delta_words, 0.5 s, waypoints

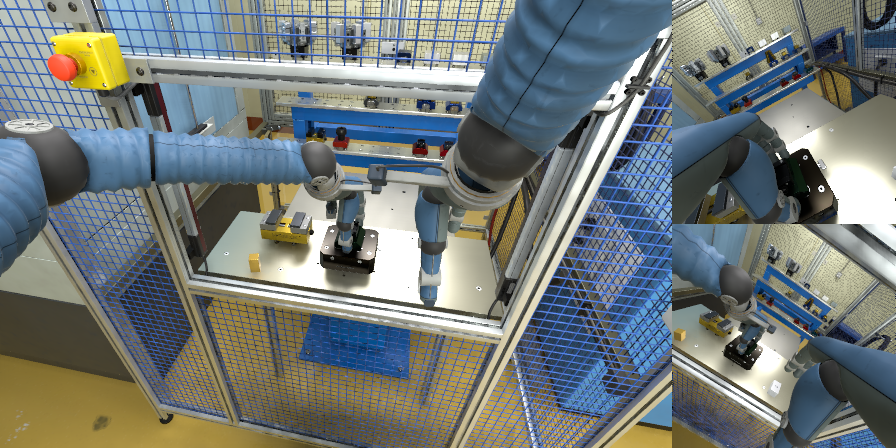R 164 419 467, 0 100 0, 20 0 98, 154, tips 26 -17 196, 37 167 199, 7 168 200, -22 168 194. L 39 592 745, 9 100 -1, -20 0 -98, 77, tips 26 -24 198, 42 -127 199, 11 -128 199, -18 -65 100. Camera 1606, 0 60 80, 100 0 0

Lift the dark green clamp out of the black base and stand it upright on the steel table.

R right 0 tipaway 0 L up 20 tipaway 1 close 15t502476497i499518498m499510499r500499492
